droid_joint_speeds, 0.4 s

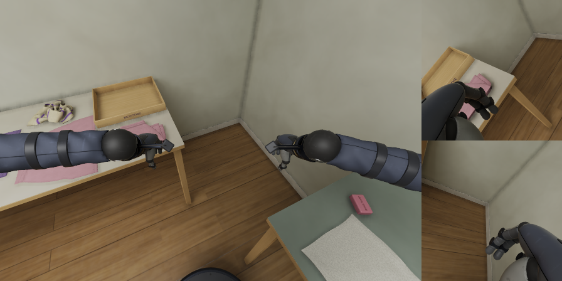R joints 65 63 -82 125 38 -70 70, 488 -232 171, 0 0 -100, 100 0 0, 47, tips 15 16 124, 24 78 125, 6 78 125, -10 40 66, -21 39 60. L joints 85 55 -105 125 39 -68 85, 492 189 173, 0 0 -100, -100 0 0, 47, tips 15 -16 125, 24 -78 125, 6 -78 126, -10 -40 66, -22 -39 60. Torso joints 808. Base. Head 0 49. Camera 129 0 677, 66 0 -75, 0 -100 0

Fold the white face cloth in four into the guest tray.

[0.00, 0.00, 0.00, 0.01, 0.00, -0.02, 0.02, 0.51, 0.000, 0.000, 0.000, 0.000, 0.000, 0.000, 0.000, 0.000, 0.000, 0.000, 0.000, 0.000, 0.000, 0.000, 0.000, 0.00, -0.01, 0.00, 0.00, 0.00, 0.00, 0.00, 0.51, 0.000, 0.000, 0.000, 0.000, 0.000, 0.000, 0.000, 0.000, 0.000, 0.000, 0.000, 0.000, 0.000, 0.000, 0.000, 0.000, 0.000, 0.000, -0.622, 0.00, 0.00]
